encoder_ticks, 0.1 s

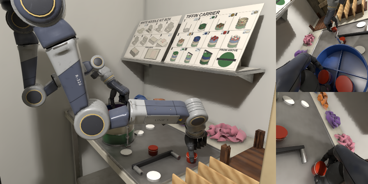R joints 16 23 7 63 30 -66 -72, 546 -276 829, 5 -7 -100, 77 64 0, 22, tips 15 20 124, 15 72 125, 6 43 74, -10 40 66, -22 39 60. L joints -9 6 -1 104 21 -79 -33, 433 69 939, 0 0 -100, -71 71 0, 29, tips 15 -17 125, 15 -76 125, 6 -44 64, -10 -42 57, -22 -41 52. Torso joints 704. Base. Camera -9 -741 1240, 54 81 -23, 83 -55 0
2228,2312,2122,2761,2394,1295,1233,22,15,20,124,15,72,125,6,43,74,-10,40,66,-22,39,60,1943,2117,2038,3235,2283,1143,1671,29,15,-17,125,15,-76,125,6,-44,64,-10,-42,57,-22,-41,52,704,0,0,2048

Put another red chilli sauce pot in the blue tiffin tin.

2228,2312,2122,2761,2394,1295,1233,7,16,27,123,16,65,124,6,43,72,-10,40,64,-21,39,59,1946,2143,2039,3269,2282,1087,1690,30,15,-16,125,15,-76,125,6,-43,71,-10,-40,63,-21,-39,58,704,0,0,2048
